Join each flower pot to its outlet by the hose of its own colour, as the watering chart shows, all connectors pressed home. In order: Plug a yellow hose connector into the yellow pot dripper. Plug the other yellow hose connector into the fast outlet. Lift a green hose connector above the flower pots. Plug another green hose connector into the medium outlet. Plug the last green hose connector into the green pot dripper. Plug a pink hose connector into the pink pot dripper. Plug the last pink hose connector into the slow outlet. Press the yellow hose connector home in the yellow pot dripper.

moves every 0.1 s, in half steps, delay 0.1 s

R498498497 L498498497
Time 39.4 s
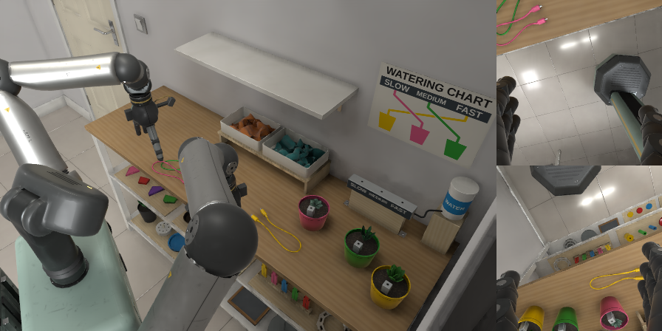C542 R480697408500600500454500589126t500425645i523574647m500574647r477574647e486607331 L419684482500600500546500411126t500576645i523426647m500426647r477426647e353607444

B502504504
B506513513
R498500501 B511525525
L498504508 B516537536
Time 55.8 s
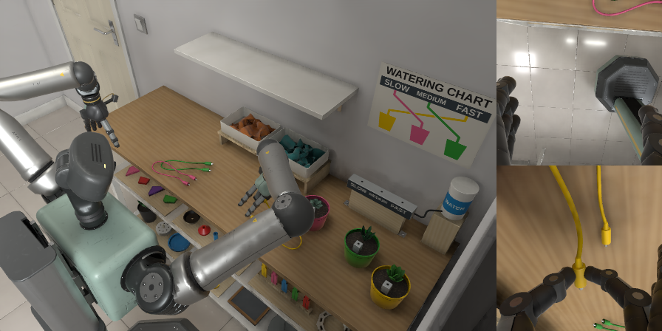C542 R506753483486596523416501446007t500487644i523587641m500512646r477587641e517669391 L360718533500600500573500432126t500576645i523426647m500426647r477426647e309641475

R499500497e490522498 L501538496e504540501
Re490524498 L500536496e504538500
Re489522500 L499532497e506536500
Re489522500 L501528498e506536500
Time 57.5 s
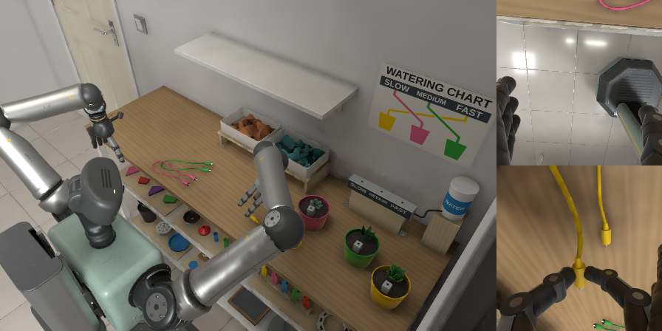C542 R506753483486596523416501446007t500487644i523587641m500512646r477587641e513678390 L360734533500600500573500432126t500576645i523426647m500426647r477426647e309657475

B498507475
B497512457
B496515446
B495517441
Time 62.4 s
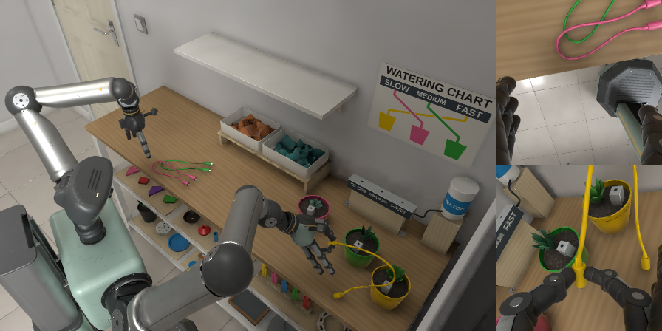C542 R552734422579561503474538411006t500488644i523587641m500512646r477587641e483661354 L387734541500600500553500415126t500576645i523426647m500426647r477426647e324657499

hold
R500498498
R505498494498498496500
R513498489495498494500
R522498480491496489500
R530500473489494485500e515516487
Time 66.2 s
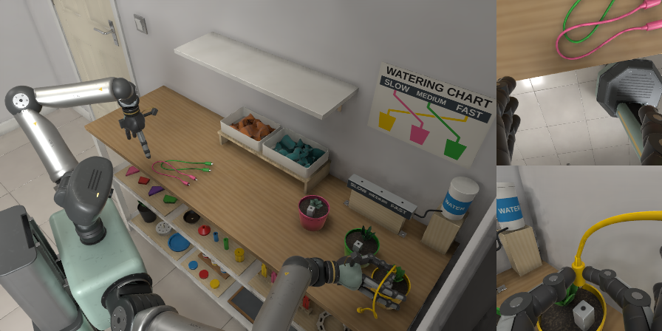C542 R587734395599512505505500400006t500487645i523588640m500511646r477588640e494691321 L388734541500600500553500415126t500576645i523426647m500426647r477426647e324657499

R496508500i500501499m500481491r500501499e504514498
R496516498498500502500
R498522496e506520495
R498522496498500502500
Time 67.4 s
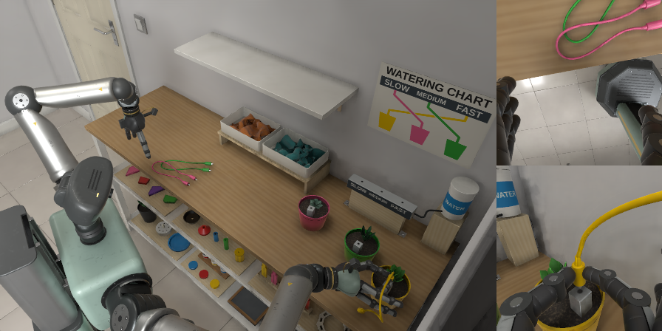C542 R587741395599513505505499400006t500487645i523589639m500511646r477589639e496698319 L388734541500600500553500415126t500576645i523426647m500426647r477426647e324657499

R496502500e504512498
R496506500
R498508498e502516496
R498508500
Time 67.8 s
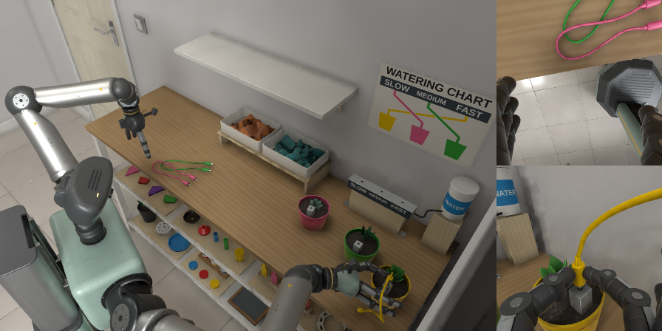C542 R587743395599513505505499400006t500487645i523589639m500511646r477589639e496701318 L388734541500600500553500415126t500576645i523426647m500426647r477426647e324657499

R498508500e502516496
R496508500m500489495
R496510498t500510496i500501500m500488495r500501500e502512496
R498504498500500500500t500498501i500514490m500505503r500514490
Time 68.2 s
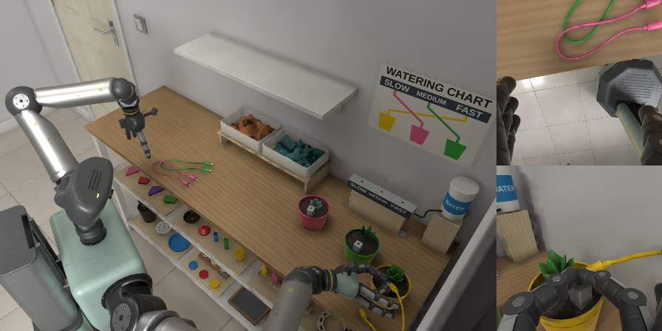C542 R587745395599513505505499400000t500491643i523589639m500504644r477589639e496704317 L388734541500600500553500415126t500576645i523426647m500426647r477426647e324657499

R498504500t500501502m500501503e502512496
R498502500t500502501m500500502
Rm500497501
Rt500506497i500501499m500490495r500501499
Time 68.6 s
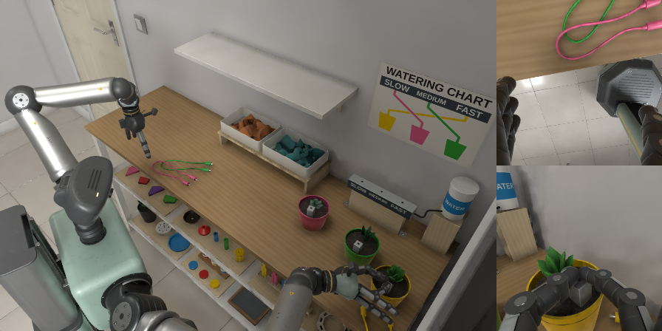C542 R587746395599514505505499400000t500491645i523602630m500507647r477602630e497705316 L388734541500600500553500415126t500576645i523426647m500426647r477426647e324656499

Rt500517491i500497502m500475485r500497502
Rt500526484i500494505m500463473r500494505
Rt500526484i500494505m500463472r500494505
Ri500494505m500463473r500494505
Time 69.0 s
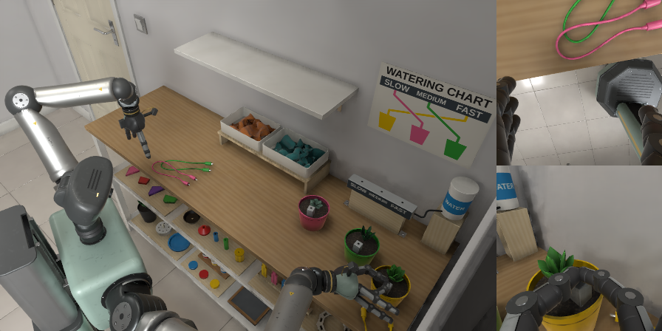C542 R587746395599514505505499400000t500494644i523598633m500504646r477598633e497705316 L388734541500600500553500415126t500576645i523426647m500426647r477426647e324657499

Ri500494504r500494504
R490494499t500521488i500497502m500468478r500497502e498510496
R480486498t500511495i500503497m500483491r500503497e497522488
R466478495t500497500i500509493m500502499r500509493
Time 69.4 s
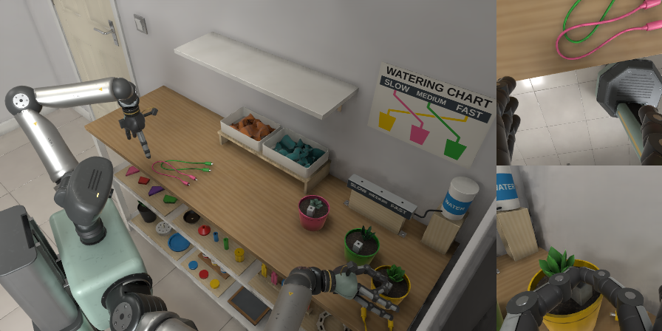C542 R585746395599514505505499400000t500494644i523593637m500504646r477593637e496706316 L388734541500600500553500415126t500576645i523426647m500426647r477426647e324657499

R454472494502500502500t500497501i500509493m500503501r500509493
R456476496507504507500t500494501m500505501
R468488497515508511500t500492501m500508501
R478496496519512516500t500496500i500501499m500503500r500501499e524508542
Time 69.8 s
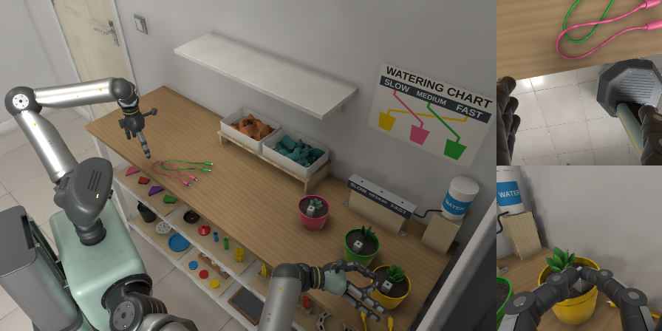C542 R576741395598518504503505400004t500488645i523602630m500510647r477602630e497711316 L387734541500600500553500415126t500576645i523426647m500426647r477426647e324657498

R482498496523512518500t500495500m500505500e524488546
R482500498525514518500t500499500m500501500e512444545
R482496496525514518500t500496500m500504500e498418542
R485494493525516518500t500498500m500502500e491424529
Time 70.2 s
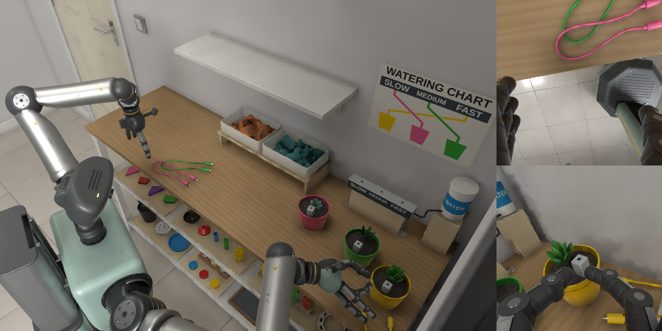C542 R573741394595530500493522403011t500485645i523602629m500513647r477602629e499702323 L388734541500600500553500415126t500576645i523426647m500426647r477426647e324657499

R487496493524516520500t500495500m500505500e490446519
R488498497524514520500t500499500m500501500e491464511
R488498497524512520500t500496500m500504500
R490498495524512520500t500498500m500501500e490478499
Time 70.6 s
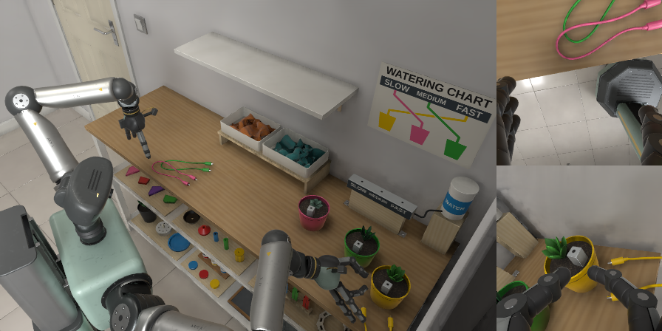C542 R570741393590543497479538410017t500482645i523602629m500517647r477602629e497694325 L388734541500600500553500415126t500576645i523426647m500426647r477426647e324657499

R490498495524514520500t500495500m500505500e486472497
R490498495524512520500t500499500m500501500e486478495
R492498495526512520500t500496500m500504500
R495498494525514518500t500499500m500501500
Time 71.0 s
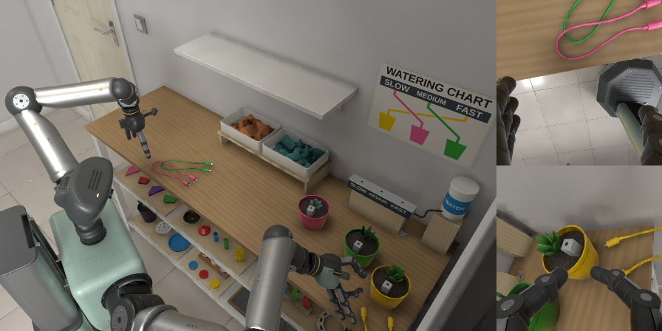C542 R568741392582557499464550421023t500479645i523602629m500520647r477602629e495690323 L387734541500600500553500415126t500576645i523426647m500426647r477426647e324657499

R495502492522514520500t500495500m500505500e492490495
R495500492520516522500t500499500m500501500e490478499
R493498493518518522500t500496500m500504500
R495500492516520521500t500499500m500501500e495482510
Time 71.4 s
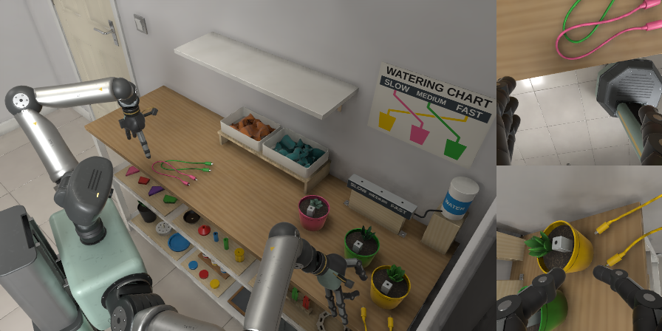C542 R567742391573569499447555435029t500476645i523602629m500523647r477602629e493687323 L388734541500600500553500415126t500576645i523426647m500426647r477426647e324656499

R497502492516520521500t500495500m500504500
R497500494516520523500t500499500m500501500
R495504492516518523500t500496500m500504500e497486512
R495506492516520523500t500499500m500501500
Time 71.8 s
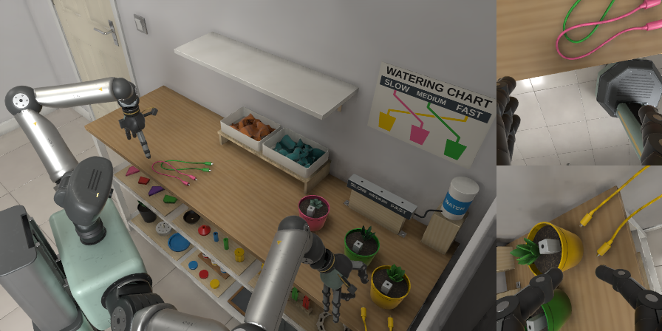C542 R566743389560580498429551451035t500473645i523602629m500526647r477602629e492684325 L388734541500600500553500415126t500576645i523426647m500426647r477426647e324657499

R497502492516520521500t500495500m500504500e499490510
R499506492516520521500t500499500m500501500
R499508490516520523500t500496500m500504500
R499510488516518523500t500499500m500501500e503498508
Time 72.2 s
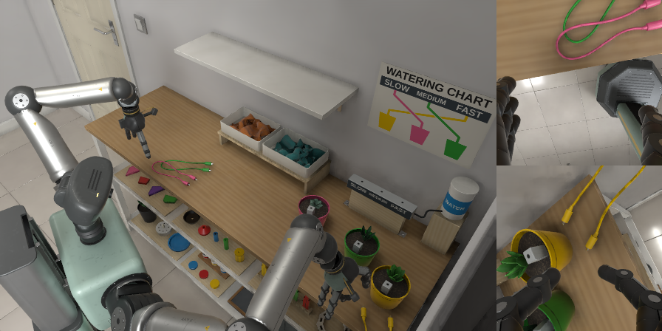C542 R565745388545589501415543470040t500470645i523602629m500528647r477602629e493683327 L388734541500600500553500415126t500576645i523426647m500426647r477426647e324657499

R499508488516518521500t500496500m500504500
R497508490516520521500t500499500m500501500
R499510488516520523500t500496500m500504500
R501512488516520523500t500499500m500501500
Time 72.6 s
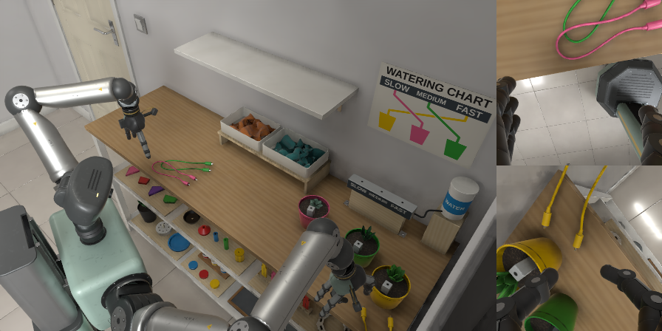C542 R565747386530595507406531487045t500468645i523602629m500531647r477602629e494684328 L387734541500600500553500415126t500576645i523426647m500426647r477426647e324657499

R501512488516520521500t500495500m500504500
R501512488516520521500t500499500m500501500e505504510
R503512486516518523500t500495500m500504500
R505510486514518521500t500499500m500501500
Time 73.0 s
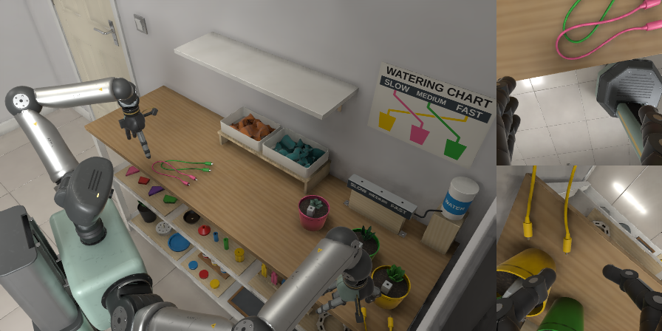C542 R566750383515598516401515505051t500465645i523602629m500533647r477602629e495686329 L388734541500600500553500415126t500576645i523426647m500426647r477426647e324657498

R505512488512518519500t500495500m500504500
R503512490511514517500t500493500m500507500
R501508492509510511500t500490500m500510500
R501504494505506506500t500488500m500512500e502498504
